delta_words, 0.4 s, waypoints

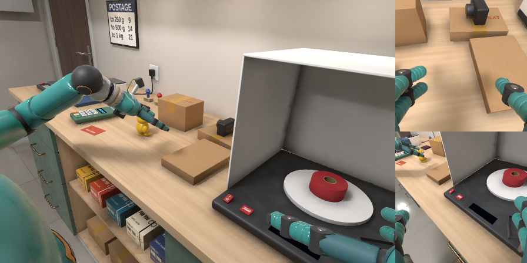R 175 204 205, -13 43 89, 99 9 10, 126, tips 0 -75 146, 12 74 147, -12 74 147. L -115 288 686, 63 63 45, 59 0 -81, 85, tips 0 52 146, 12 -51 147, -12 -51 147. Camera 411, 2 42 91, 100 -5 0

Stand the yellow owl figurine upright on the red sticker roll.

R right 0 tipaway 0 L left 80 down 4 away 62 tipaway 5 ccw 8 tipright 6 open 1t500500500i500500500m500500500
